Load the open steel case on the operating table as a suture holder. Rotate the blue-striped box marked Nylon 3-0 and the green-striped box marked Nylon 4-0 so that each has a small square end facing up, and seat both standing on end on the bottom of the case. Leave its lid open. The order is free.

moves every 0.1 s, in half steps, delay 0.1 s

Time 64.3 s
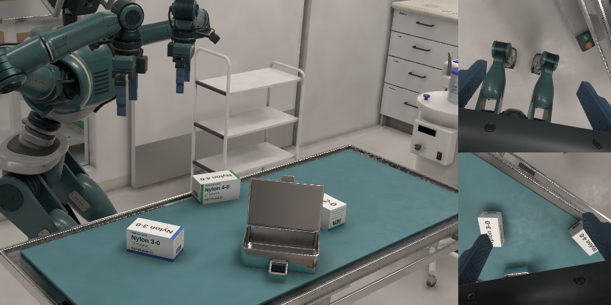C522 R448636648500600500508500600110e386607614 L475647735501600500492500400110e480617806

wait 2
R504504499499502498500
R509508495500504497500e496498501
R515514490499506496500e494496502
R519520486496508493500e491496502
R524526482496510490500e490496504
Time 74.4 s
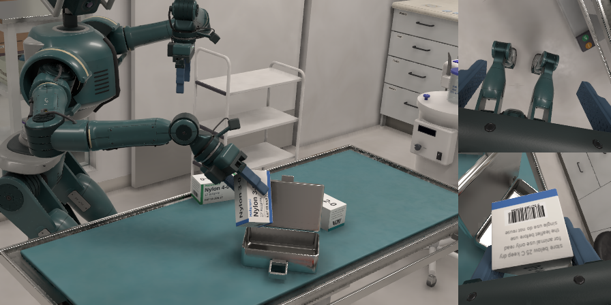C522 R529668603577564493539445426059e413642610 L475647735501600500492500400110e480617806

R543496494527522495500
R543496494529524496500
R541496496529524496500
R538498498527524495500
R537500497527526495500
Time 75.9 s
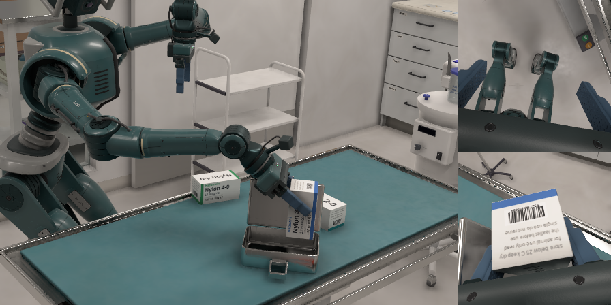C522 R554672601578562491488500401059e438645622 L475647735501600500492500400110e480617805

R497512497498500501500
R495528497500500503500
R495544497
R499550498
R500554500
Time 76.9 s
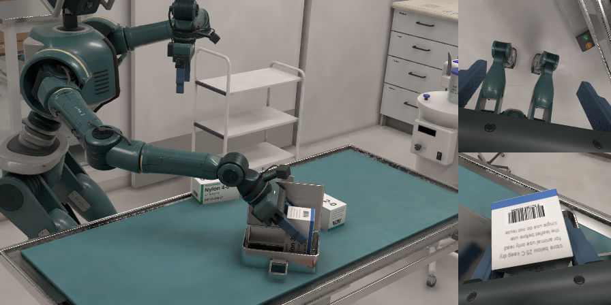C522 R554689600577563491488500401059e438652623 L475647735501600500492500400110e480617806

R499506498
hold
R499506498500500503515
hold
hold
hold
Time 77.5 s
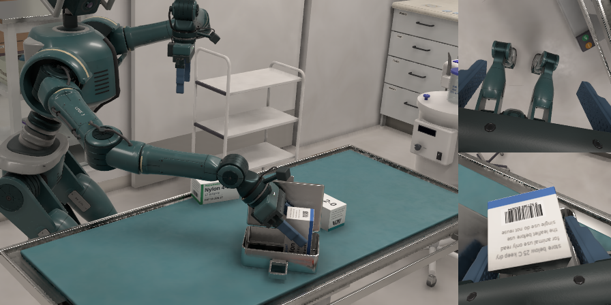C522 R553690600577563491489499401074e438652623 L475647735501600500492500400110e480617806

hold
hold
R481476503500500500507
R460448506
R450424507500498500500
R455414513501496504500
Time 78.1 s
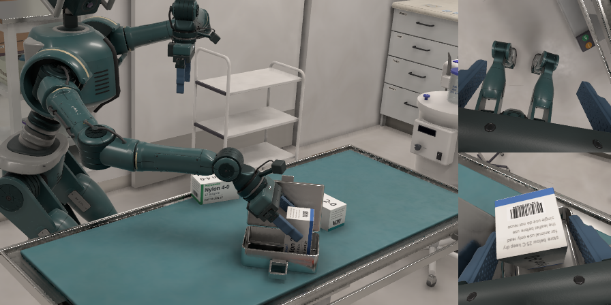C522 R547681601577563491489499401081e430648618 L475647735501600500492500400110e480617806

R466408525501490510500
R472406541500484516500
R471416558500480521500
R468430573500478527500
R466450589500476527500
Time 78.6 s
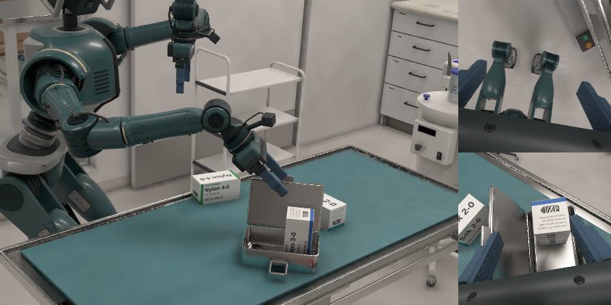C522 R538658613567575500503498400081e430639616 L475647735501600500492500400110e480617805

R465470600498478525500
R466494604498480525500
R471512606498480525500
R475528605501480526500e528494513
R479538604501482526500
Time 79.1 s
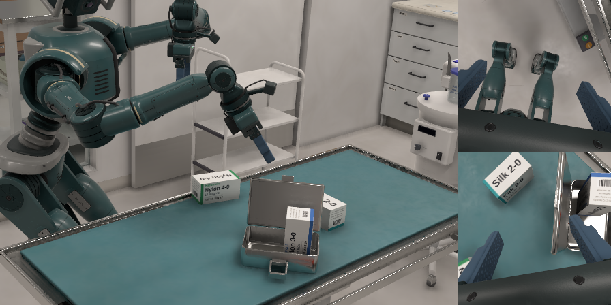C522 R529657640547588510522500402081e435636619 L475647735501600500492500400110e480617805

R480546598500482527500
R478552596500482530500
R476554591498484531500
R470554585494486532500
R464550574488486532500
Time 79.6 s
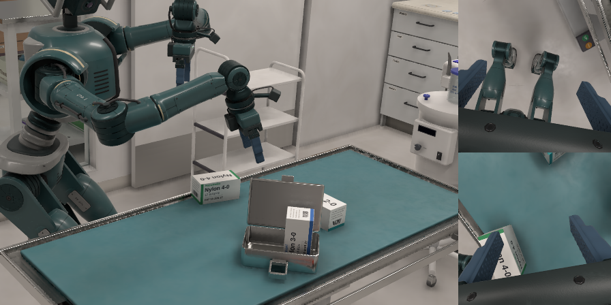C522 R524669663522596514534505406081e447638627 L475647735501600500492500400110e480617805

R459546568484488533500
R455544561481490530500
R454546554481492527500
R462548541486494520500
R473546527491496514500
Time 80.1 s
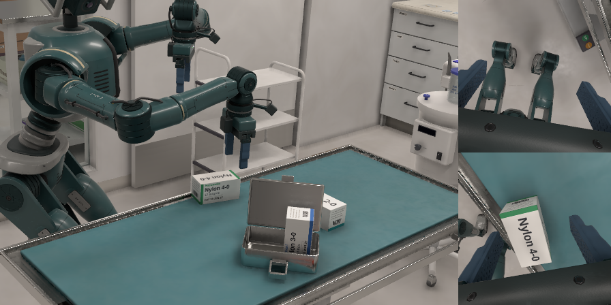C522 R512682680495600499542501409081e455641637 L475647735501600500492500400110e480617805

R484530512
R495510504498500501500
R500500500
hold
R500504500500500500507
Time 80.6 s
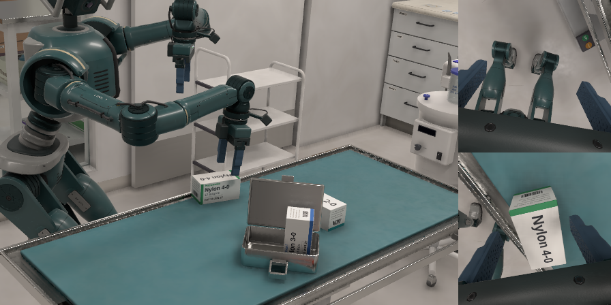C522 R509687682491599496543500410081e456642638 L475647735501600500492500400110e480617806

R499528496
R496554493498498501500
R496562493
R496558495
R496546495
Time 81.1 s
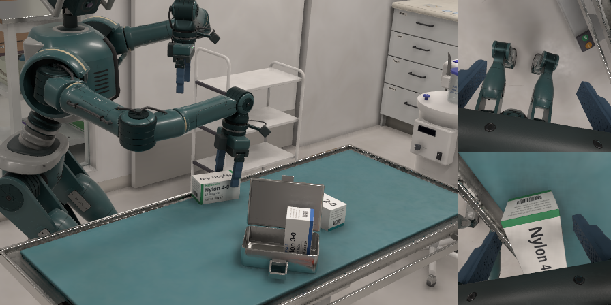C522 R508698681490599495544500410088e455647637 L475647735501600500492500400110e480617806

R497536497
R499520498
hold
hold
hold
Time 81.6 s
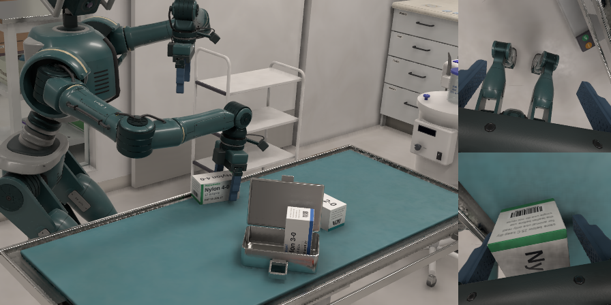C522 R508705681490599495544500410088e454650637 L475647735501600500492500400110e480617806

R500500500500500500470
hold
hold
hold
hold
hold
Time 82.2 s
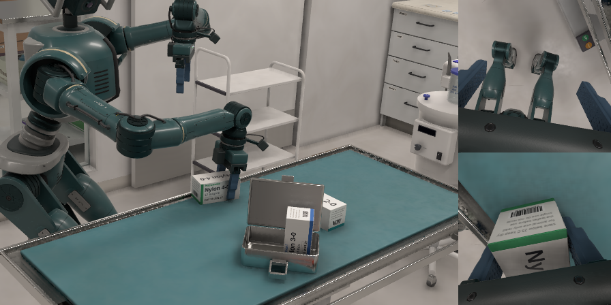C522 R508705681490599495544500410060e454650637 L475647735501600500492500400110e480617806

R495482497502500499497
R485452492506500498500
R480434483514498495500
R478436474526494490500
R483454475525494489500
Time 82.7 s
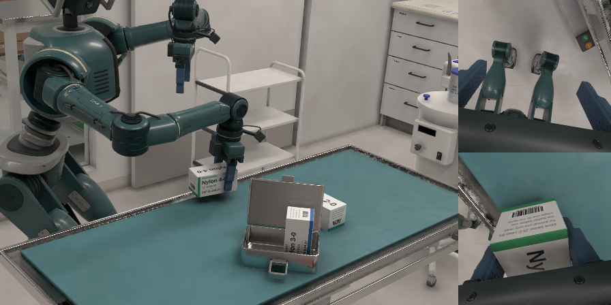C522 R505695678493600503545505411059e447646629 L475647735501600500492500400110e480617806

R491480487
R499496498503500500500
hold
hold
R497482484513498494500
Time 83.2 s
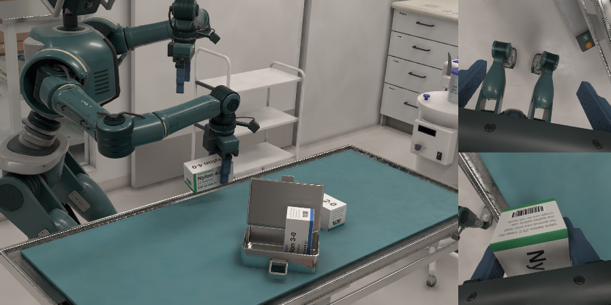C522 R503690676497599511547511412059e444646626 L475647735501600500492500400110e480617805

R494464468528498486500
R491456457534500481500
R494456454531500478500
R500456449530502476500
R503454446529504475500
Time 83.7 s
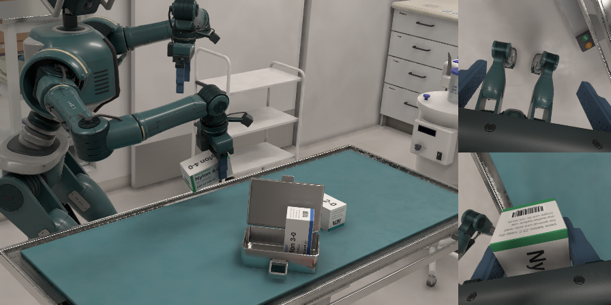C522 R502681666512593535550525417059e427644615 L475647735501600500492500400110e480617806

R505456442526506472500
R507456438525508470500
R511458434522510470500
R514460434519512470500
R516464433516514470500
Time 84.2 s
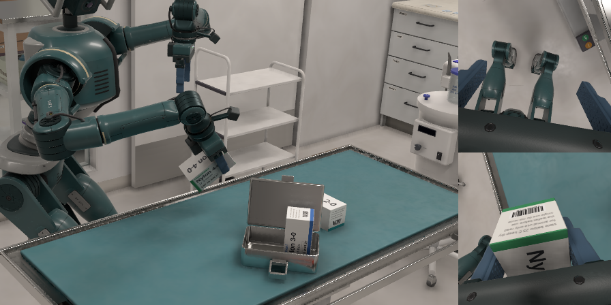C522 R505668648540574554552530420059e409641610 L475647735501600500492500400110e480617806

R517466432513516470500
R520468432512518468500
R523472432509520468500
R524476434506522471500
R525478438503524470500
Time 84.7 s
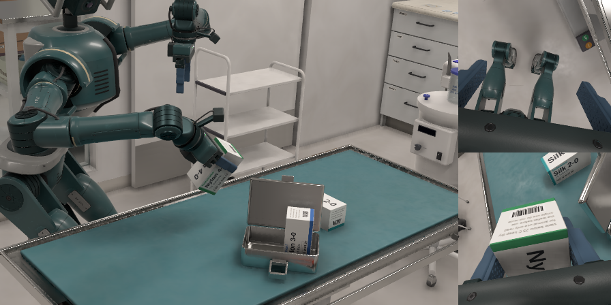C522 R510661631565555552546525415059e398638608 L475647735501600500492500400110e480617806

R527484439502526472500
R528488441500526473500
R529492445499528474500
R530496450496530474500
R530502452493530477500
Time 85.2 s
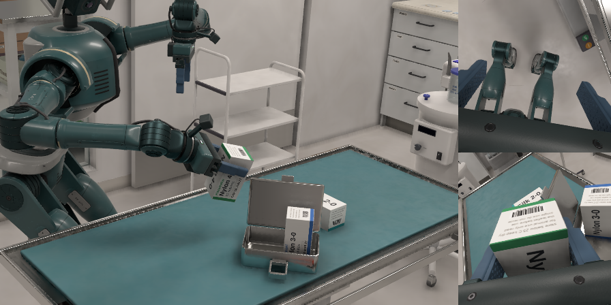C522 R517657615588535533529515406059e394636608 L475647735501600500492500400110e480617806

R531506457493530480500
R534510462493532480500
R532514467493532483500
R524514479495522488500e518504500 Le498500501
R516510488496512493500e514496498
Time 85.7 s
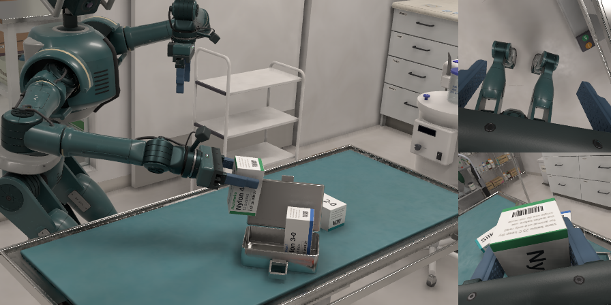C522 R526660605598520505504505400059e398639608 L475647735501600500492500400110e480617805

R512506492496508495500e514488501 Le498498501
R511510498497506497500e514488501 Le498500501
R513508497497506497500e514490498
R510510494499508498500e514488501 Le499498498
R509510492499508498500e514490501
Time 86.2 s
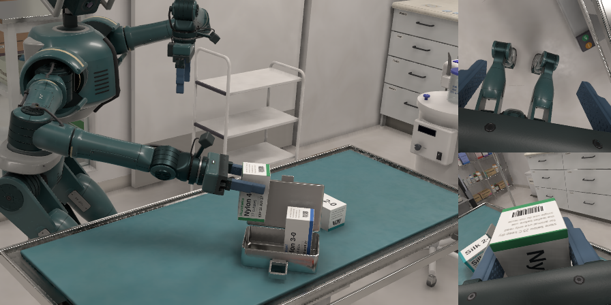C522 R529662604599516498497503400059e402636608 L475647735501600500492500400110e480616806

R512506492497506497500e513496502
R512514492497506497500e515500502
R523524496497508497500e531500505
R534536499497510497500e546502507
R528530502e538502507
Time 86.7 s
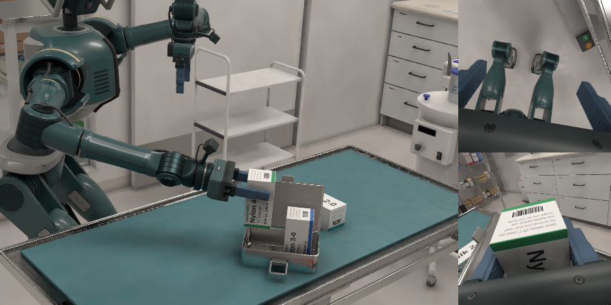C522 R534666602599513490490501400059e409636609 L475647735501600500492500400110e480616806

hold
hold
hold
R500514500499500498500
R497528500
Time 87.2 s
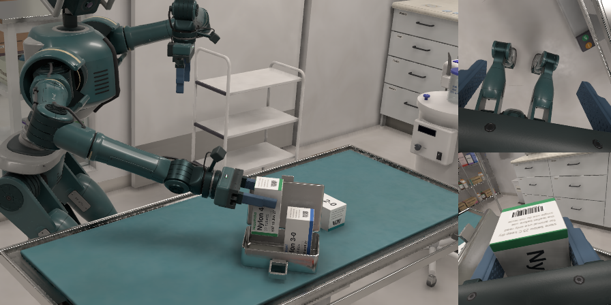C522 R536669602599512489488500401059e411636610 L475647735501600500492500400110e480616806

R497542500
R499548498
R500554500500502500500
R500552500
R499542498
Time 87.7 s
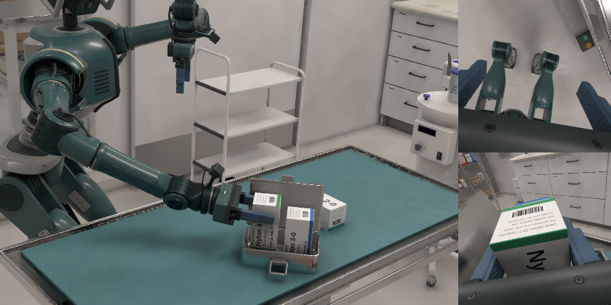C522 R536682602599511488488500401059e415640611 L475647735501600500492500400110e480616806

R500526500
R500512500
hold
hold
R500508500500500500515
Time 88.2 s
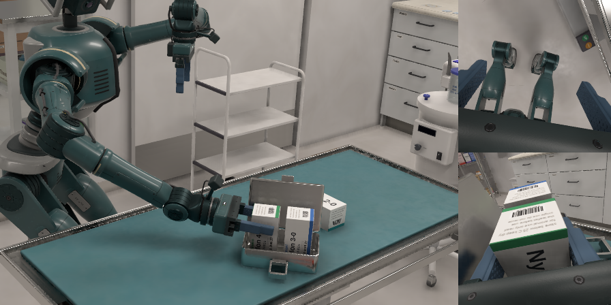C522 R536685602599511488488500401059e416641611 L475647735501600500492500400110e480616806

hold
hold
R500500500
R496498501
R476488503
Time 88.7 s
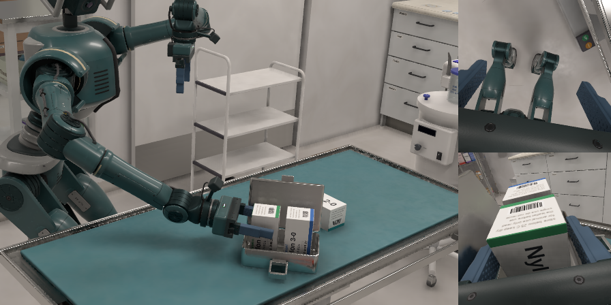C522 R535686602599511488488500401074e416642611 L475647735501600500492500400110e480616806

R451476505
R432464507
R424458511
R429450510500498500500
R438444509
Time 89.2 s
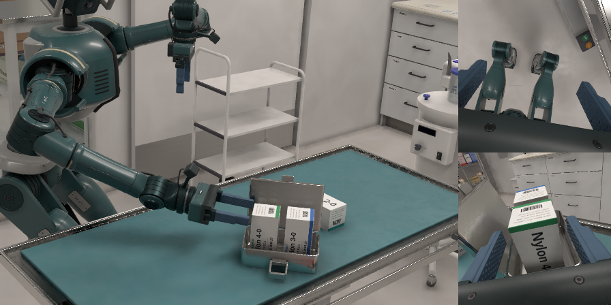C522 R517675604599511488488500401074e396638608 L475647735501600500492500400110e480616806

R454446508
R468454506
R483472505
hold
hold
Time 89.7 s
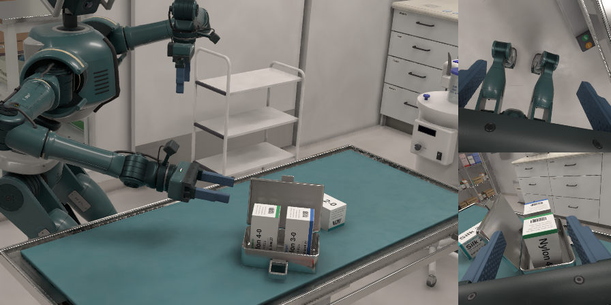C522 R511667605599511488488500401074e385637609 L475647735501600500492500400110e480616806

hold
hold
hold
hold
hold
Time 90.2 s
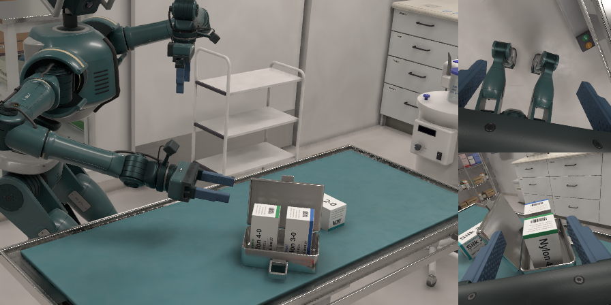C522 R511667605599511488488500401074e385637609 L475647735501600500492500400110e480616806

hold
hold
hold
